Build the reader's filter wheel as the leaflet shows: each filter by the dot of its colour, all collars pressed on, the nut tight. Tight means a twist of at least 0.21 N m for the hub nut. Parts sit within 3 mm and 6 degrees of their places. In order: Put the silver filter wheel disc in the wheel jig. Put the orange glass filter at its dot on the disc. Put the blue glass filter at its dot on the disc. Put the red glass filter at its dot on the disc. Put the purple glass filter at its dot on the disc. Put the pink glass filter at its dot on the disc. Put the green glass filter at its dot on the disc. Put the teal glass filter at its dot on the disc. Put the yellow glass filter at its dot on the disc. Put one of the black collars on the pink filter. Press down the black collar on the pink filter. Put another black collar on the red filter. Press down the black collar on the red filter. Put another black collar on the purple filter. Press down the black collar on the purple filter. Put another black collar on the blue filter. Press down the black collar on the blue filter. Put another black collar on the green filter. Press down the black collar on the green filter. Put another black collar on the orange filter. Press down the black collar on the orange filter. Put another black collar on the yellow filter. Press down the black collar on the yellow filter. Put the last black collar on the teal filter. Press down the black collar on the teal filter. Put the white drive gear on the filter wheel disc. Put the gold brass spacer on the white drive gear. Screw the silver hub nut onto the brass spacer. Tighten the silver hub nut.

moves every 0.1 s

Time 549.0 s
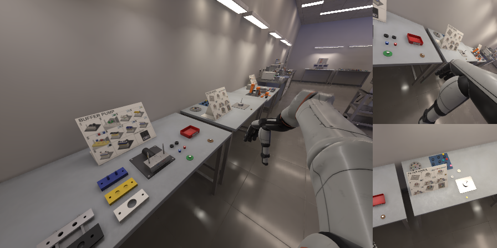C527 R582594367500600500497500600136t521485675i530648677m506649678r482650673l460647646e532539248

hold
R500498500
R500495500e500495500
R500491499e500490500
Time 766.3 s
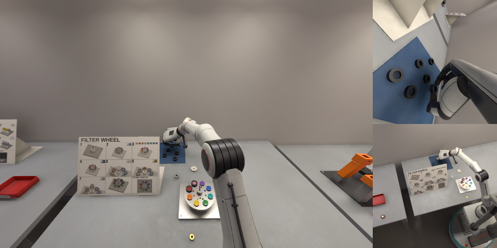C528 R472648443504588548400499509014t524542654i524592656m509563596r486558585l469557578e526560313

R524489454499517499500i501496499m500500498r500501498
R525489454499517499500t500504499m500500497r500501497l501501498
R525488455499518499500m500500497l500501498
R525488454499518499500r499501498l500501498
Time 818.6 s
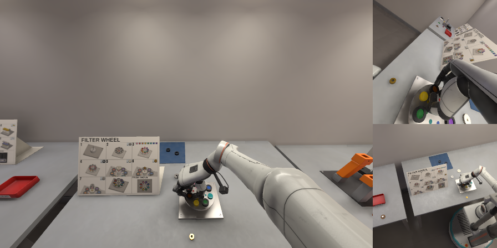C527 R503643339500600500401500513013t524542654i525589656m509564590r486560580l469560572e539539245

hold
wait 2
Rt500502500i500498499
Rt501500500i500499500
Rt500499500i500501500
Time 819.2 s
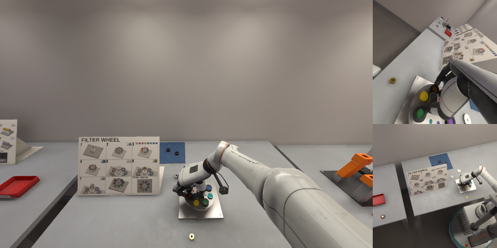C527 R503643339500600500401500514013t525542654i525590656m509564590r486560580l469560572e539539245

Rt500498500i500502500
Rt499498500i500503500
hold
Rm500499502r500499502l500499502
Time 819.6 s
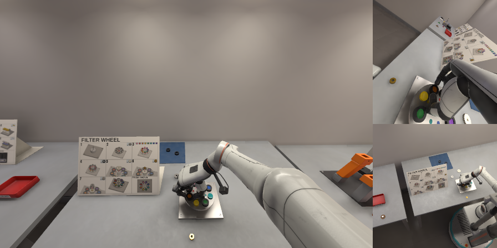C527 R503643339500600500401500514017t524540654i525592656m509564590r486560580l469560572e539539245

Ri500501500m500499508r500496504
Rm500499508r500498509l501497507
R500499499m500500509r500499506l502496506
Rm500499508r500500505l501498507
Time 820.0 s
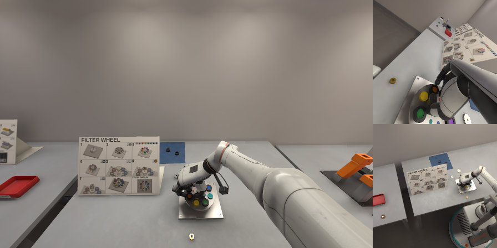C527 R503643339500600500401500514018t524539654i525593656m509563598r486557587l469556578e539539244

Rm500499507r500500503l501499506
Rr500500503l500501504
Rr500500503l500500503
Rr500500503
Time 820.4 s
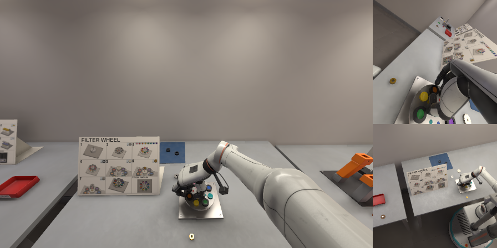C527 R503643339500600500401500514017t524539654i525594656m509561605r486557591l469556584e539539244

R501497500r500500503
R501492500
R500491500t500505500i500495500
R500494501
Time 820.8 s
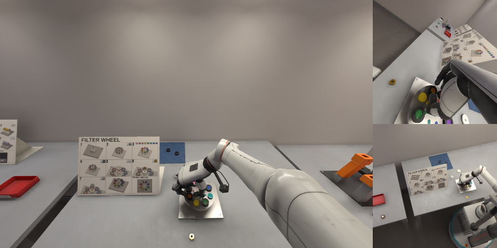C527 R503640339500600500401500514014t524541654i525591657m509561605r486557594l469555585e539539243

R501496501i500495500
Rt500502500i500495500
Ri500495500
Rt500502500i500495500
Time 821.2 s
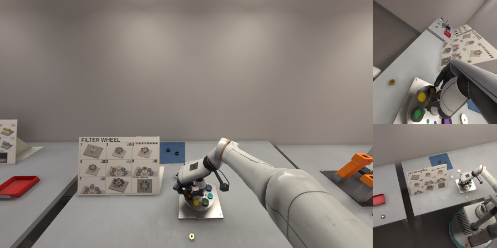C527 R503640340500600500401500514008t524545654i525587657m509561605r486557594l469555585e539539243

R500501500t500503500i500495500
Rt500504500i501495500
R501502499t500504500i501494500
R501503499t500504500i501494499
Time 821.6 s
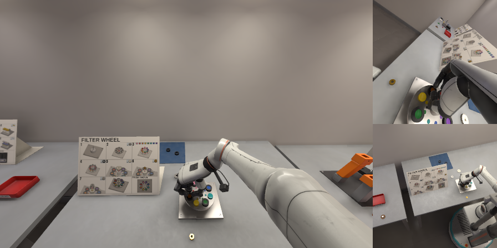C527 R503641339500600500401500514001t524549654i526580657m509561605r486557594l469555585e539539244

R500505500t500504500i500494499
R500508500t500504500i500495500
R501511500t500504500
R502514500
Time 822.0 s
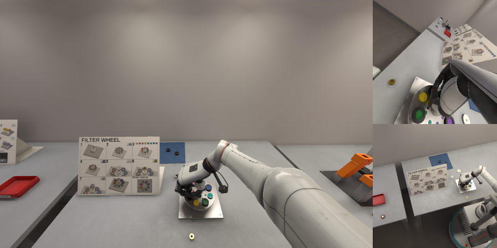C527 R503642340500600500401500514000t524553654i527574655m509561605r486557594l469555585e539539245

R502515500t500503501
R502516499i500499502
hold
hold
R503510499t500502502
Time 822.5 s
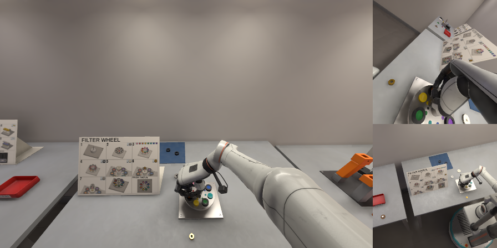C527 R503642340500600500401500514000t525555653i527574655m509561605r486557594l469555585e539539245

R503503499
R502498499t499503501i499502502
R502493500t500497500i499507501
R501486500t500491501i498514500
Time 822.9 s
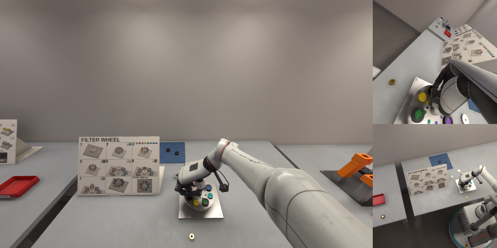C527 R503640340500600500401500514000t524555654i526579657m509562605r486557594l469555585e539539244

R500481501t500485500i498516500
R499479505500501500500t499484500i498515500
R498478512500503500500
R495484524500506500500
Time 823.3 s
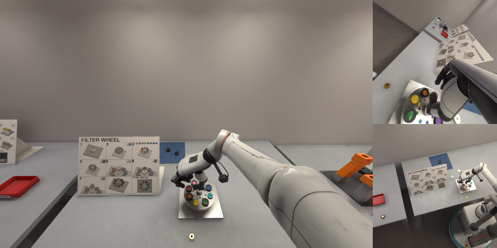C527 R503631344500600501401500517019t524538655i524596657m509562605r486557594l469555585e539539242

R492492534499508500500t500498500
R490499543500510500500
R490504548501512500500
R489508549501513501500
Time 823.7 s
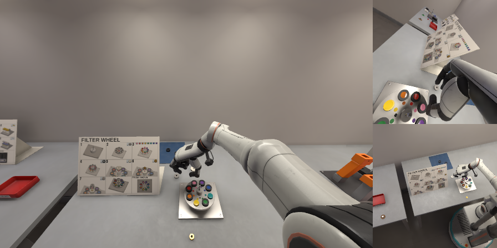C527 R498631362501600498405501532021t524537655i524596657m509562605r486557594l469555585e539538256

R489511550502513501500
R489514550502512500500
R489515548502512501500
R489516549503513501500
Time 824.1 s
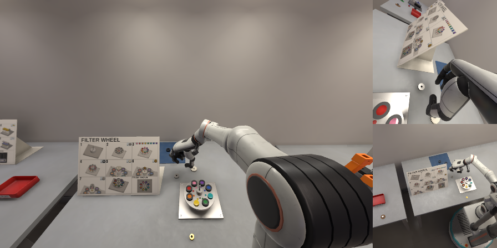C527 R493637384500600497413501549021t524537655i524596657m509562605r486557594l469555585e537540274

R489517548503513500500
R489517548503512500500
R489516548503512501500
R489516549503512501500
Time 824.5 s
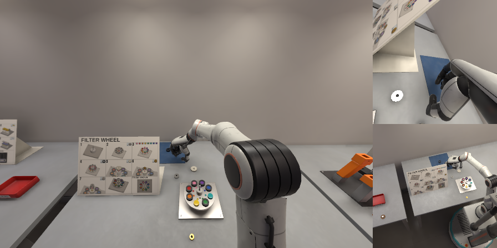C527 R487645406500600498424501565021t524537655i524596657m509562605r486557594l469555585e533545291

R489515548503512500500
R490513544503512500500
R491510539503510500500
R493507529503507500500
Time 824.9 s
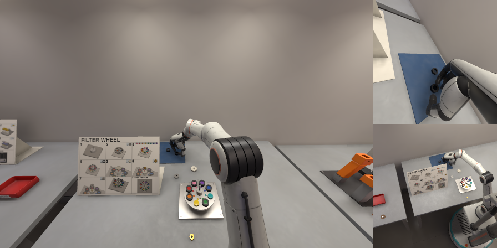C527 R483651424500600498435502576021t524537655i524596657m509562605r486557594l469555585e529553305

R496504517503505500500
R499501508
hold
R501499499501500501500
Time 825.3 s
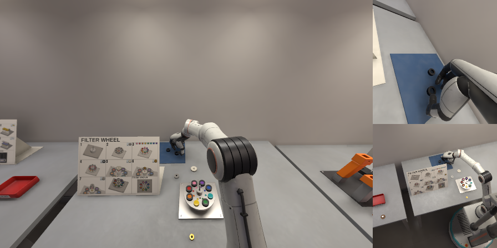C527 R482651427500600500437500578021t524537655i524596657m509562605r486557594l469555585e528555308

hold
hold
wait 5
R501498499
hold
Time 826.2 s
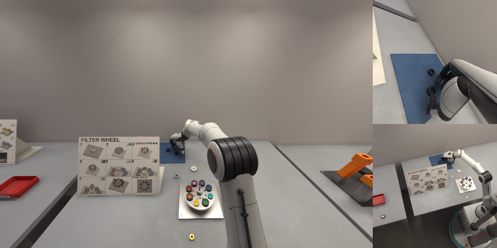C527 R482651427500600500437500578021t524537655i524596657m509562605r486557594l469555585e528555308

R501499499
hold
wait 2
R500501499
R500504499
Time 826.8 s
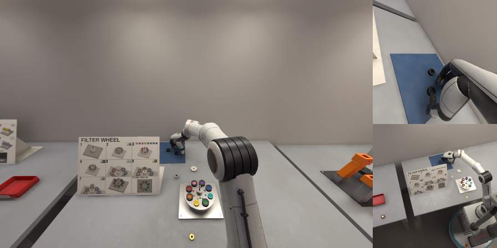C527 R482652427500600500437500578021t524537655i524596657m509562605r486557594l469555585e528555308

R500507499
R500507499
R500506499
R501505499
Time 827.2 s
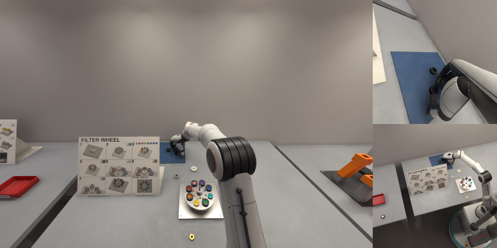C527 R482655427500600500437500578021t524537655i524596657m509562605r486557594l469555585e528556309

R501503499
R501502499
hold
hold
Rt501504500i500498500
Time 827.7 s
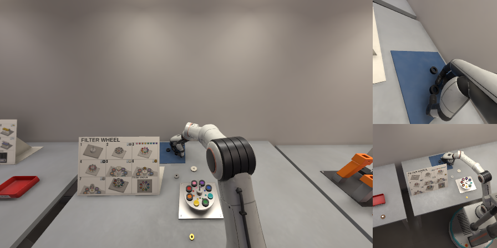C527 R482656427500600500437499578020t524537655i524596656m509562605r486557594l469555585e528556309

Rt500506500i500496500
hold
Rt500503500i500496501
Ri500496501
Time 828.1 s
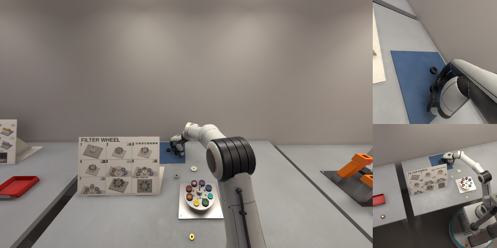C527 R482656428500600500437499578013t524543655i524593656m509561605r486557594l469555585e528556309

Ri500496501
Rt500498500i500499500
Rt500499499i500498499m500500499r500500499l501500499
Rt501502498i501496498m500500496r500500496l501501496
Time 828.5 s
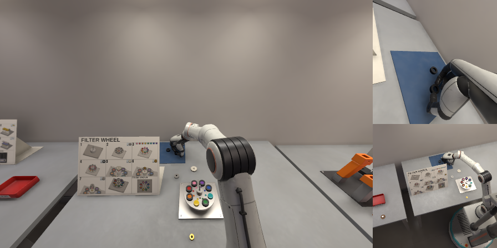C527 R482656428500600500437499578014t524541655i524592656m509561605r486557594l470555585e528556309

Rt501504498i501494498m500500495
Rm500500495r500500496l501501496
R501498499m500500495r500500496l501501496
R501495499t500503500m500500496r500500496
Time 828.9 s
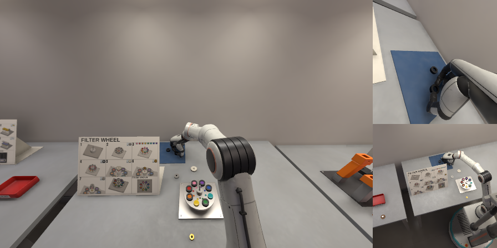C527 R482656427500600500437500578012t525542654i525590656m509562598r486557588l470557579e528556309

R501492499m500500496r499501496l500501497
R501490499t500504499m500500496r499501496l500501497
R501490499m500500496r500501496l500501497
R501491499m500500496r500501496l500501497
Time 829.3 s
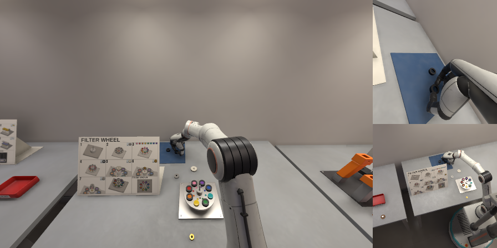C527 R482652427500600500437500578012t525543654i525590656m509562593r486558583l470558575e528555308

R500494499
Rm500501497r499502498l500501498
hold
Rm500502498r499502498
R502499499500501500500
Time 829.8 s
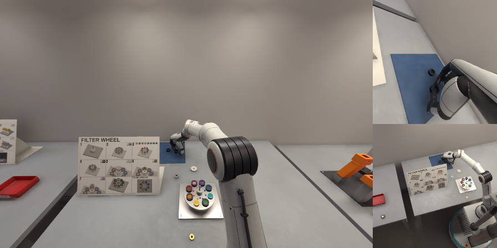C527 R482652427500600500437500578012t525543654i525590656m509563589r486560580l469560573e528555308

R505498495500502500500
R509496490500505500500
R515493482500509500500
R520491475500512500500
